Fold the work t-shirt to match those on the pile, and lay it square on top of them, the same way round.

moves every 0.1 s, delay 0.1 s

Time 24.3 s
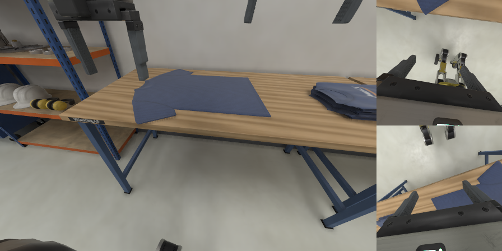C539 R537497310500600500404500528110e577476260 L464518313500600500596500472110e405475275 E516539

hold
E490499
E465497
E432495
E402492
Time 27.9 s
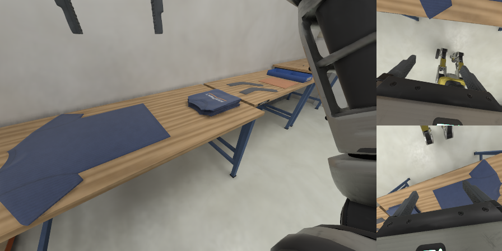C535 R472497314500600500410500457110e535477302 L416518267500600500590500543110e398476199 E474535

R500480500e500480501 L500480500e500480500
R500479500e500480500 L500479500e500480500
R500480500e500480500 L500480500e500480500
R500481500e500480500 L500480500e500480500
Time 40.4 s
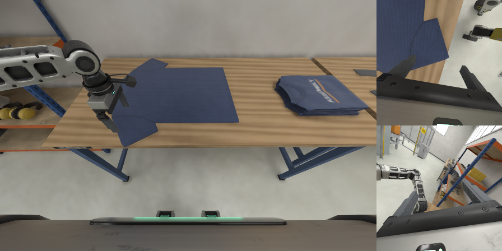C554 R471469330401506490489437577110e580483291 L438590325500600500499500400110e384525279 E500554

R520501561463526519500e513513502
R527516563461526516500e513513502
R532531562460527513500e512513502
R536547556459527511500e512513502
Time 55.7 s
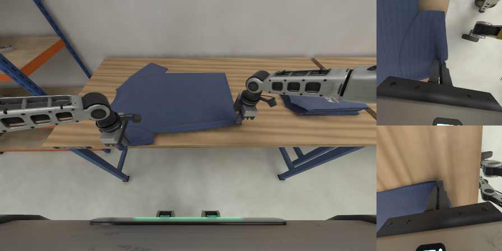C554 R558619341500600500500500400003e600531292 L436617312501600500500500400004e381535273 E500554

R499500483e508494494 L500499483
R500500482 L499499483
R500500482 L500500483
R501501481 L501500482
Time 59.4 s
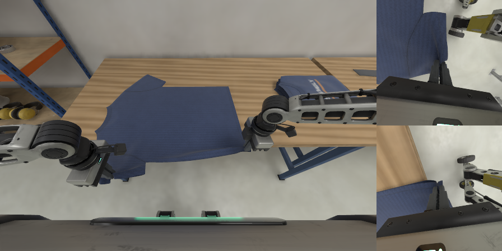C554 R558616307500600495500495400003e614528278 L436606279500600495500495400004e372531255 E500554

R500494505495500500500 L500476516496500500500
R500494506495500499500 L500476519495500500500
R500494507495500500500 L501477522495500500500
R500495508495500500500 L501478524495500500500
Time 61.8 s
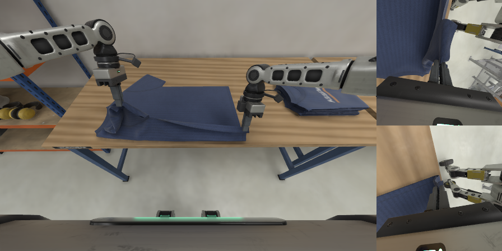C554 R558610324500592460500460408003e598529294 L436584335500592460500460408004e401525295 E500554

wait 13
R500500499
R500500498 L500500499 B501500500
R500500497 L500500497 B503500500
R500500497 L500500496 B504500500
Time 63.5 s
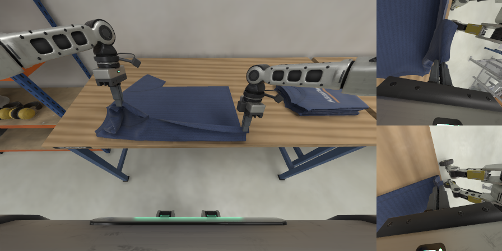C554 R558610324500592460500460408003e598529294 L436584335500592460500460408004e400525295 E500554

R500500496 L500500496 B505500500
R500500494 L500500494 B506500500
R500500493 L500500493 B507500500
R500500492 L500500492 B508500500
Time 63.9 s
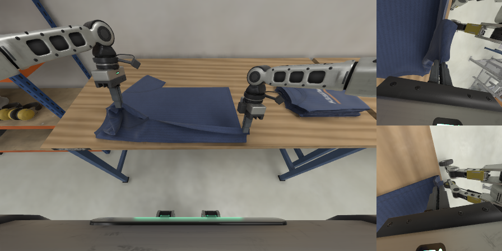C554 R558610322500592460500460408003e599528293 L436584333500592460500460408004e399525294 E500554

R500500491 L500500492 B509500500
R500500490 L500500491 B510500500
R500500490 L500500490 B511500500
R500500489 L500500489 B511500500
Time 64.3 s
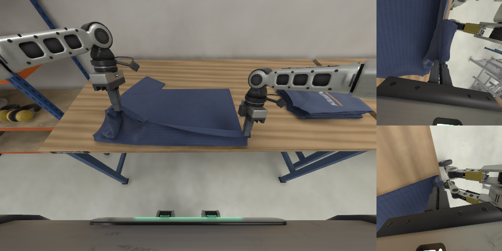C554 R558610318500592460500460408003e601528292 L436584329500592460500460408004e396525292 E500554

R500500488 L499500488 B512500500
R500500487 L500500487 B513500500
R500500487 L500500487 B514500500
R500500486 L500500486499500500500 B515500500
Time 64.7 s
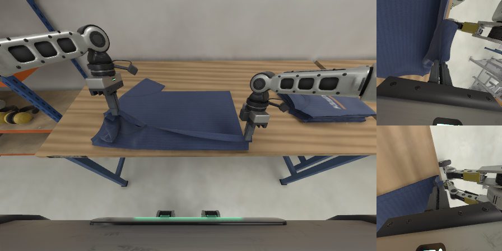C554 R558610313500592460500460408003e604528289 L436584324500592460500460408004e393526289 E500554

R500500485e506495495 L500500485 B515500500
R500500485 L500500485e492497492 B515500500
R500500485 L499499485 B516500500
R500500485 L500499485 B516500500
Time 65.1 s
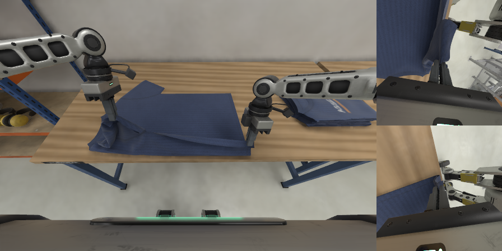C554 R558609306500592460500460408003e607526287 L436583317500592460500460408004e389525285 E500554

R500501484 L500501484 B516500500
R500500484 L500500484 B516500500
R500500484 L500500484 B517500500
R500500484 L500500484 B517500500
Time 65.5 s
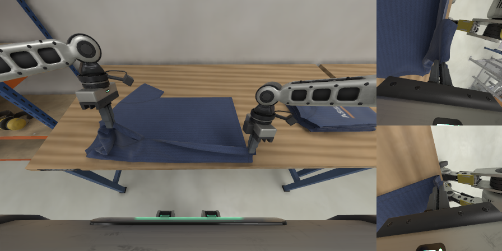C554 R558610300500592460500460408003e610526284 L436584310500592460500460408004e386525281 E500554

R501500484 L500500484 B517500500
R500500483 L500500484 B517500500
R500500484 L500500484 B516500501
R500500485 L500500485 B516500501
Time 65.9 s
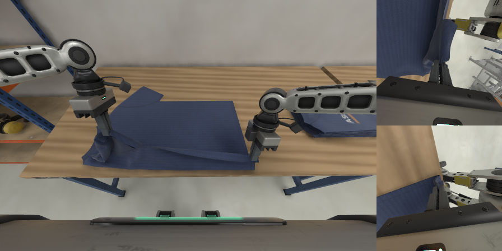C554 R558610292500592460500460408003e613526281 L436584303500592460500460408004e383525277 E500554

R500500484 L500499485 B516500500
R500500485 L500500485 B515500499
R500500486 L500500486 B515500500
R500500486 L500500486 B514500500
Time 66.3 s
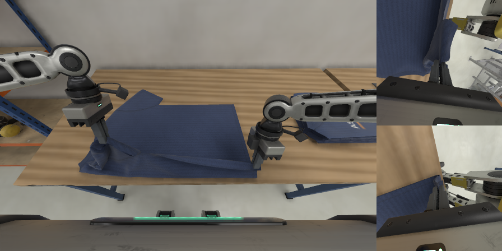C554 R558610285500592460500460408003e615527277 L436584296500592460500460408004e380526273 E500554

R500500487 L500500487 B514500500
R500500487 L500500487 B513500500
R500500488 L500500488 B513500500
R500499489 L500500489e496496494 B512500500
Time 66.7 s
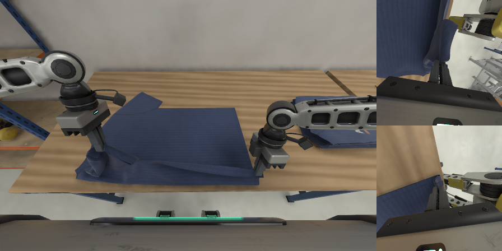C554 R558610280500592460500460408003e617527275 L436584290500592460500460408004e378526270 E500554

R500500490 L500500490 B511500500
R500500490 L500499491 B509500500
R500500491 L500500491 B508500500
R500500492 L500500492 B508500500
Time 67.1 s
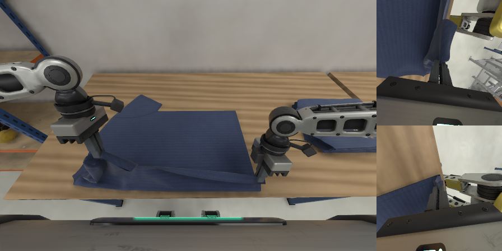C554 R558610275500592460500460408003e618528273 L436584286500591460500460409004e377525268 E500554

R500500494 L500500494 B507500500
R500500495 L500500495 B506500500
R500500495 L500500495 B505500500
R500500496 L500500496 B504500500
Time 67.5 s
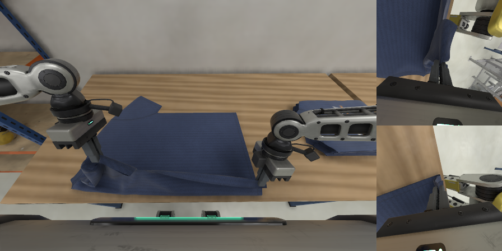C554 R558610272500592460500460408003e619528271 L436584283500591460500460409004e376525266 E500554

R500500497 L500500498 B503500500
L500500498
hold
hold
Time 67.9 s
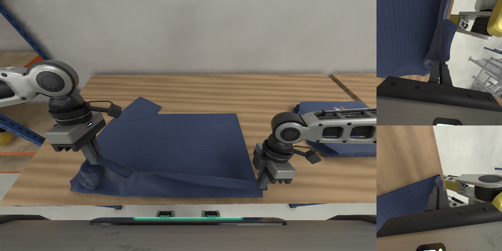C554 R558610271500592460500460408003e619528271 L436584282500591460500460409004e376525265 E500554

hold
hold
hold
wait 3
R500501500499500500500 L501502503499500500500
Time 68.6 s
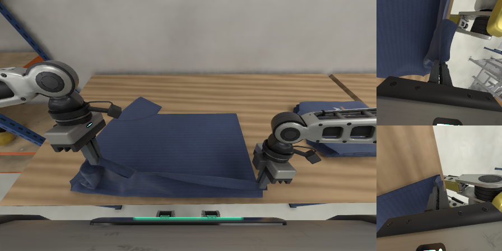C554 R558610271500592460500460408003e619528271 L436584281500591460500460409004e376525265 E500554

R499502499497500500500 L501504506498500500500
R499503500496500500500 L501506508497500500500
R500502502497500500500 L501507510496500500500
R500502503496500500500 L501508512496500500500
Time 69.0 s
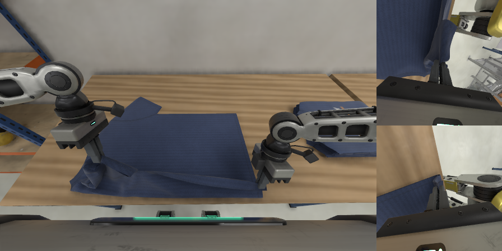C554 R558611271500590457500457410003e618529272 L436586284500590457500457410004e377526268 E500554

R500502504495500500500 L500509512496500500500
R500503504495500500500 L500510513496501500500
R500503503495500500500 L501512515495500500500
R500504503495500500500 L501514516495500500500
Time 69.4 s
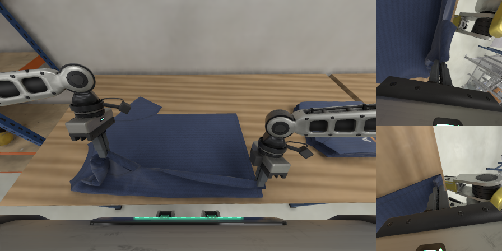C554 R558612272500587451500451413003e616530275 L437590289500587451500451413004e380528273 E500554

R501504504495500500500 L499516516495500500500
R501504503494500500500 L499517516494500500500
R501505503494500500500 L499517516494500500500
R501506503494500500500 L499517515495500500500
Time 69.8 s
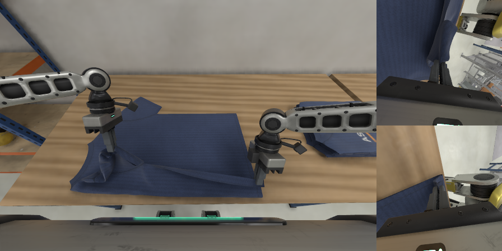C554 R558614274500583444500444417003e614531278 L437597296500582443500443418004e386532281 E500554

R500505503494500500500 L499518513495500500500
R499505502494500500500 L500519510494500500500
R499505502494500500500 L501518509494500500500
R500505502494500500500 L500518507495500500500e514508511
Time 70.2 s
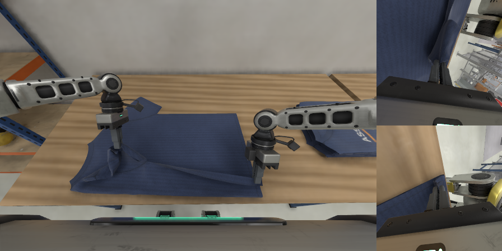C554 R558616275499577436500436423003e611534281 L436605302500577436500436423004e392537287 E500554

R500505502495500500500 L499518506496500500500
R500504501495500500500 L500517506496500500500
R500503501495500500500 L501517505496500500500
R500503501496500500500 L500515503496500500500
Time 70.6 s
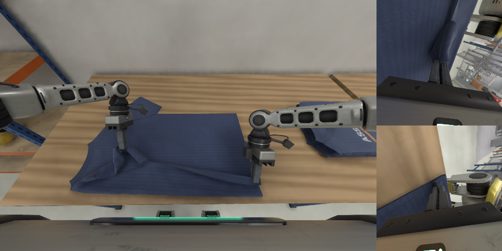C554 R558618276500571430500430429003e608536284 L436612305500571430500430429004e398541291 E500554

R500503501497500500500 L500512502497500500500
R500503500497500500500 L500510501498500500500
R500502500 L500508501498500501500
R500501500499500500500 L500505500
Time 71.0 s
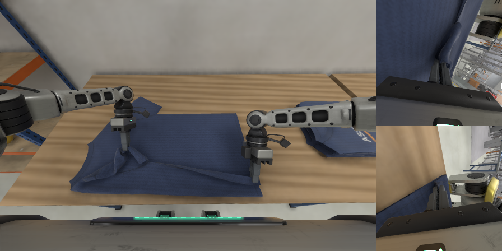C554 R558619276499567426500426433003e606538285 L436618306500568426499426432004e403546293 E500554

hold
L500500500
hold
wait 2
R500498501500500500514 L500498501500500499508
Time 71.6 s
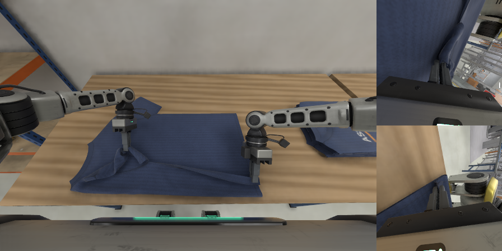C554 R558620276499567426500426433003e606539286 L436619306500567426500426433004e404547293 E500554

R500497502500500500519 L500496501500500499519
R500496503 L500495502
R500496502500500500512 L500495502500500500512
R500496502 L501496502
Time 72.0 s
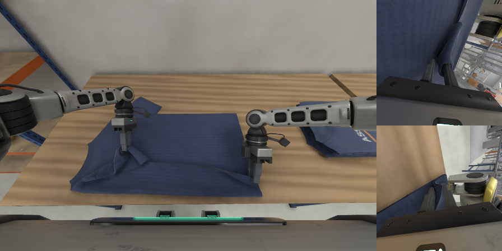C554 R558618277499567426500426433022e606538286 L436618307500567426500426433023e404546293 E500554

R500495501500500500511 L501496502500500500511
R500496501 L500496502
R500496502e498495503 L499496502
R499495508 L499495507
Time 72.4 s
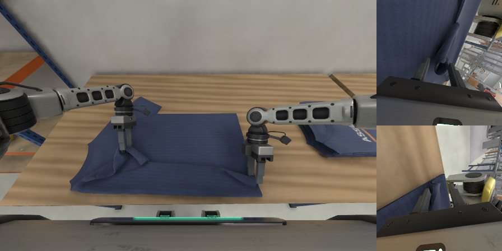C554 R558617277499567426500426433045e607537285 L437616308500567426500426433046e404545294 E500554

R499495515 L500495514
R499495518 L501495517
R499494517 L501495517
R499495517 L500494517
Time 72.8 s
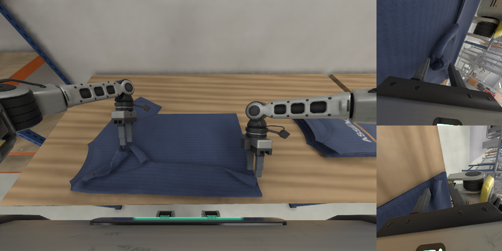C554 R557614283499567426500426433045e604536288 L437614313500567426500426433046e407545296 E500554

R499495517 L500494516
R500496517504500500500 L500494513504500501500
R501497518509500500500 L500494511508500501500
R501496521513500500500 L500492511512500500500e487484498
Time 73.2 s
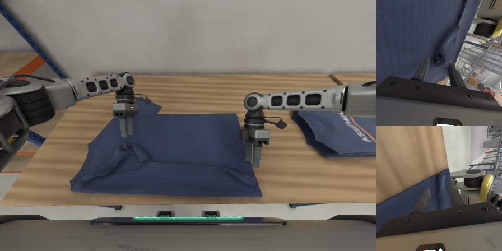C554 R557612290499569427500427431045e602535290 L437611319500568427500427432046e412544298 E500554

R502495525515500500500 L500491513514500500500
R502494528517500500500 L501490515515500500500
R501493530518500500500e505486497 L501490516516500500500
R500492532519500500500e504483498 L500488517517500499500
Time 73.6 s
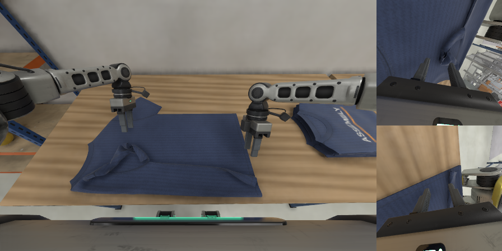C554 R558610301499583444500444417045e605531288 L437608325500582442500442418046e406538297 E500554

R500491533519500499500e504486497 L499488517517500499500
R500492534519500499500 L499488517517500500500
R499493534519500500500 L500488518516500500500
R499494531517500501500 L500490517515500500500e491487494
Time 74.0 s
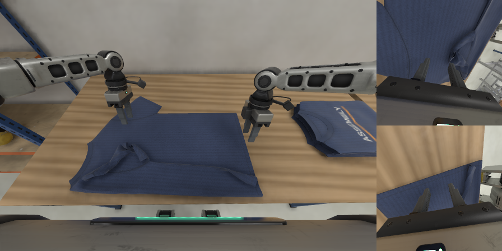C554 R558606316500596471499471404045e606524287 L437602333500594466500466406046e399531293 E500554

R499493530516500500500 L500491515514500500500e491490493
R499494526514500500500 L500491512512500500500e492493494
R499495519511500500500 L500493510510500500500
R501497511506500500500 L500495506506500500500
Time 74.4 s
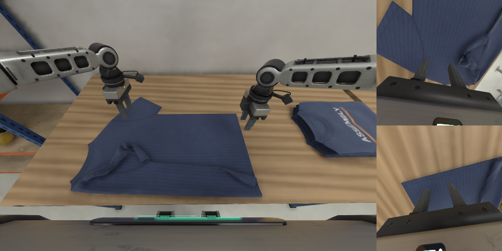C554 R558603329500600494500494400045e607522287 L437598339500599486499486401046e395528291 E500554

R500498504
hold
R500501499500500500500
hold
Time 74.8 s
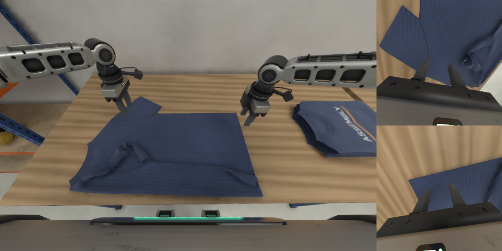C554 R558602332500600500500500400045e607521286 L437596341500600492499492400046e394526290 E500554

R500500500
R499501494500500501500 L500502495500499500500
R499502482501500504500 L501504486501496500500
R499504470501500507492 L502505478502493501491
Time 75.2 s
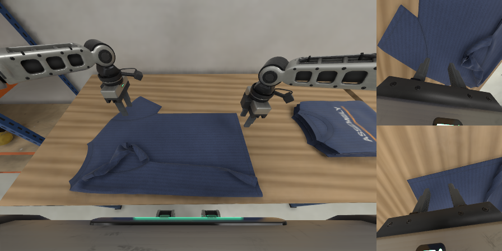C554 R557602329499600500500500400045e608522285 L437597339500600492501492400046e393527289 E500554

R498506462501501509500e523503472 L503505473502491501500
R498507457501501510487e524503467 L502506470503490501491
R499508454501500511500 L502507467503489501500
R499509452501500512491 L502507464503489501491
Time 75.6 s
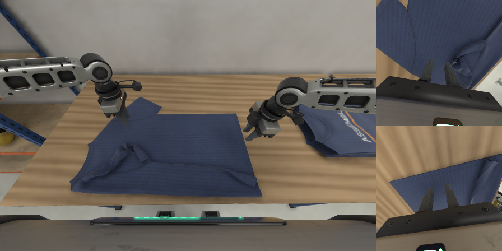C554 R557606312485599502499502400028e618524273 L438600327500600496515496401029e387527283 E500554

R497508451502500512500 L503508463503489501500
R497506450502500512492 L503509463503488500492
R499505450501501512500 L503508464503488500500
R500506453501501511495 L503507466502489501495
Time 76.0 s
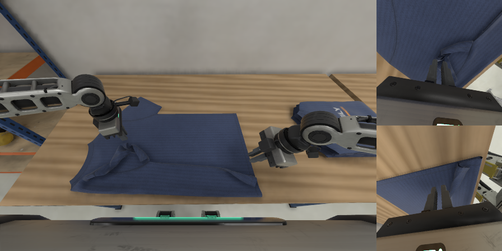C554 R556609290467594505498505400011e627528252 L439604311499600501533502405012e381529275 E500554

R499506456501500510500 L501506469502490501500
R498505461501500509500 L500506473502491501500
R498504466501500508500 L501506477502492501500
R499505477500500505500 L502508484501495500500
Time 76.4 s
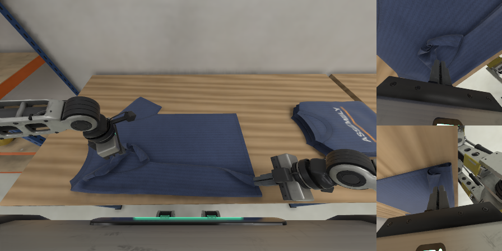C554 R555611272453588508496507400002e629526231 L440606298497600505546506412003e378531268 E500554

R500508490 L501513493500498500500
R500510498 L501518499
R500511500 L501522500
R500510500 L500523500
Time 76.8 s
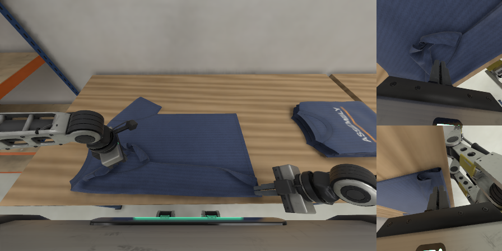C554 R555615267451587508496506400002e629525227 L440613295496600505549506413003e378534268 E500554

R500509500 L500521500e505507506
R500507500 L500514501e504504505
L500506501e501501502
hold
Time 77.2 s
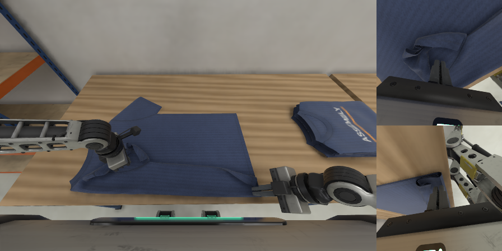C554 R555618267451587507496506400002e629527231 L440620295496600505549506413003e379537270 E500554

R500500500
hold
R500501500500500501500 L500500500
R500502500 L500501500
R500503501 L501502500
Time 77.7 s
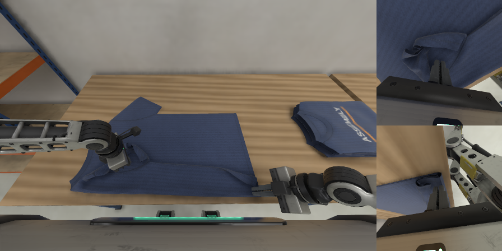C554 R555618267450586507496506400002e629527231 L440620295497600505549506413003e380537270 E500554

R499504501 L501503501
R499504501 L501503501
R500504501 L501503500501499500500
R501504500 L501503500
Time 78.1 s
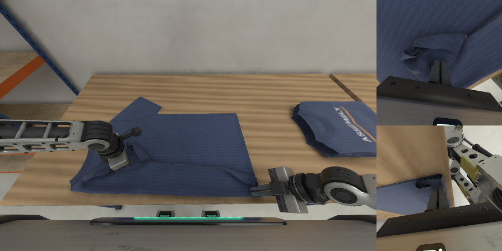C554 R554620268450586507496506400002e629527233 L441621295497600505549506413003e380537271 E500554

R501504500 L501503500500500500500
R500504500 L500503500
R500504500 L500503500
R500504500 L501503500
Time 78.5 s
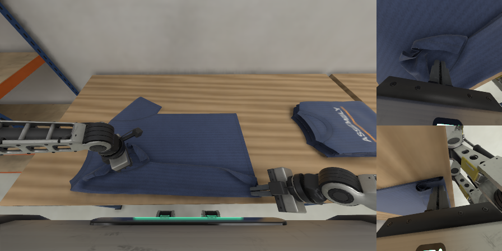C554 R555622268450586507496506400002e629528234 L441623295496600506550507413003e380538271 E500554

R500504501 L501503500
R500503501 L501502500
R500500500 L500500500
hold
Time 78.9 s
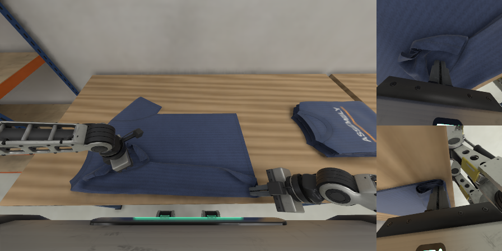C554 R555623268450586508496506400002e629528236 L441624295496600506550507413003e381539272 E500554

hold
hold
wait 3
R500501500500500500508 L500501501500500500509
R500501502 L499502502
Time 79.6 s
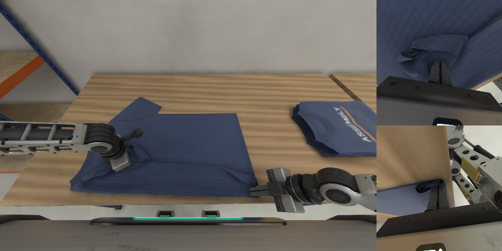C554 R555623268450586508496506400004e629528236 L441624295496600506550507413003e381539272 E500554

R500501503500500500509 L497501504500500500518
R501501505 L497501505
R501501505500500500508 L497501505500500500527
R501501506 L497500505
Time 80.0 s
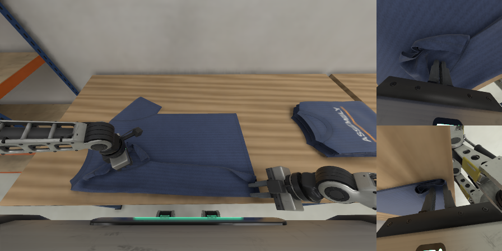C554 R555623269450586508496506400026e629528236 L440624297497600506549507413020e381538272 E500554

R500501506500499500508 L497501504500500500509
R500500506 L497501506
R500500505501500500508 L497501505500500500509
R500501505 L497501505
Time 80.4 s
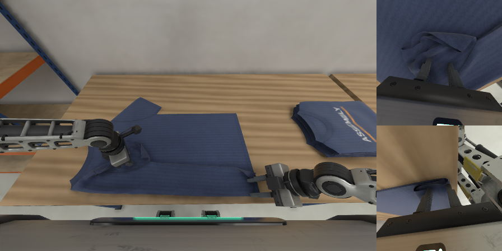C554 R555623272449586507496506400042e629529238 L439623299497600506549507413047e380538271 E500554

R500501505500500500508 L497501504500500501509
R501500506 L497501505
R501500505500500499509 L497501505501499500509
R501500505 L497500505
